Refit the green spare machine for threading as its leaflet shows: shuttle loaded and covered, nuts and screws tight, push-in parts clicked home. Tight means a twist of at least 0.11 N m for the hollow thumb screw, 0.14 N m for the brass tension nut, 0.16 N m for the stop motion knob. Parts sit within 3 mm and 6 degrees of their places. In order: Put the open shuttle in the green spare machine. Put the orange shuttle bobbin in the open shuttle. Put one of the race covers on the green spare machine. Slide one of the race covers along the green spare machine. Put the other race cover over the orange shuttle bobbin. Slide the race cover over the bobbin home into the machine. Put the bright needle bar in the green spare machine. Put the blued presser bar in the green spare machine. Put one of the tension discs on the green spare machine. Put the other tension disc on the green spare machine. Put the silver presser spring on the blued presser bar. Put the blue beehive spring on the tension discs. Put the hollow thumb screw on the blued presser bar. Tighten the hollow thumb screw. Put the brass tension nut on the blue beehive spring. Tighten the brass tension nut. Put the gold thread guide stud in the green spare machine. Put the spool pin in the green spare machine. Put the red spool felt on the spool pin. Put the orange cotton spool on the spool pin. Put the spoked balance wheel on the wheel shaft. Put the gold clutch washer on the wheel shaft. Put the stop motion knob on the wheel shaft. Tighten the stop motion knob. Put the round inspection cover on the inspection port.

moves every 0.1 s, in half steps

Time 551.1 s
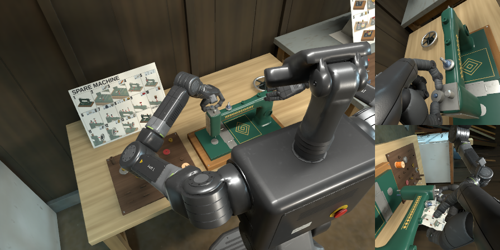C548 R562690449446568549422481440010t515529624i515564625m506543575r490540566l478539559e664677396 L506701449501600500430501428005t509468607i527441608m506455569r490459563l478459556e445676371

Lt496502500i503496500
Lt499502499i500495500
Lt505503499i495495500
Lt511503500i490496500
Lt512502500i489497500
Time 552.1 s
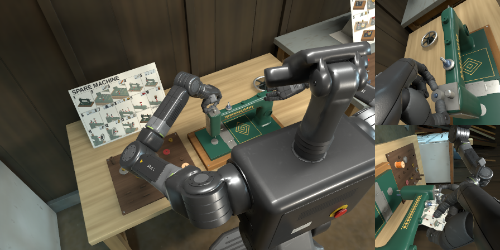C548 R562690449446568549422481440010t515529624i515564625m506543575r490540566l478539559e664677396 L505701449501600500430501428009t519471606i518438608m506455569r490459563l478459556e445676371

Li502506498
Lt497493498i503506497
Lt497493498i504507497
Lt496492498i503507497
Lt497492497i503507497
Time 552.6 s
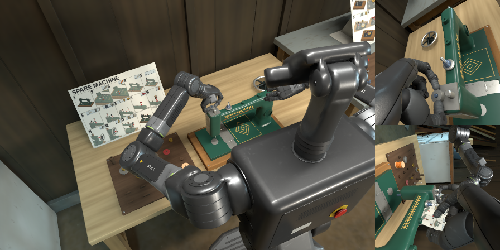C548 R562690449446568549422481440010t515529624i515564625m506543575r490540566l478539559e664677396 L506701449501600500430501428007t514470607i522439608m506455569r490459563l478459556e445676371

Lt497491497i502508497
Lt498491497
Li500507497
Lt497500500i503499500
Lt497502500i504496500
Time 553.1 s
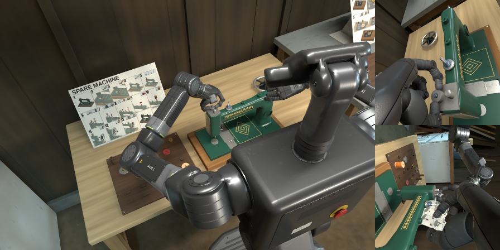C548 R562690449446568549422481440010t515529624i515564625m506543575r490540566l478539559e664677396 L506701449501600500430501428004t508468607i528442608m506455569r490459563l478459556e445676371

Lt498502500i502495500
Lt503503500i497495500
Lt509503500i492496500
Lt512503500i489497500
Lt510501500
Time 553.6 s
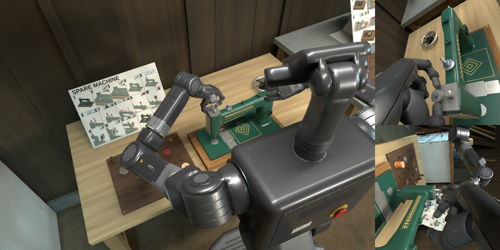C548 R562691449446568549422481440010t515529624i515564625m506543575r490540566l478539559e664677396 L506701449501600500430501428012t514472607i522434608m506455569r490459563l478459556e445676371

Lt505498499i495503499
Lt501494498i499507498
Lt500492498i501509498
Lt498493498i501507498
hold
Lt497493498i502506498
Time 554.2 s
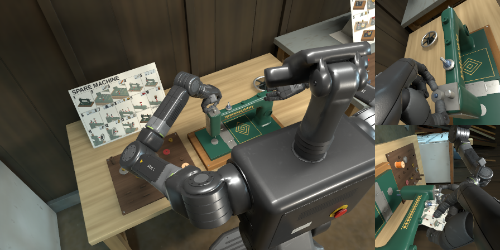C548 R562690449446568549422481440010t515529624i515564625m506543575r490540566l478539559e664677396 L506701449501600500430501428008t518470607i518438608m506455569r490459563l478459556e445676371

Lt497493498i503507498
Lt496492498i504507498
Li504507497
Lt497491497i503508497
Lt498491497i502508497
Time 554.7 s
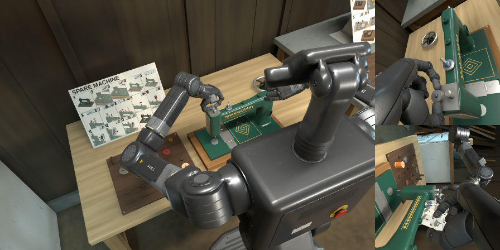C548 R562690449446568549422481440010t515529624i515564625m506543575r490540566l478539559e664677396 L506701449501600500430501428006t512469607i524440608m506455569r490459563l478459556e445676371

Lt499491497
Lt497498499i502500500
Lt497501499i503497500
Li503496500
Lt501503500i500495500
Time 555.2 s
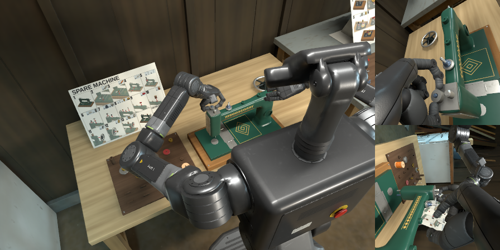C548 R562690449446568549422481440010t515529624i515564625m506543575r490540566l478539559e664677396 L506701449501600500430501428006t506469606i529439608m506455569r490459563l478459556e445676371

Lt506503500i494495500
Lt511503500i490496500
Lt511502500i489498500
Lt508499500i494501500
Lt503496499i498506499
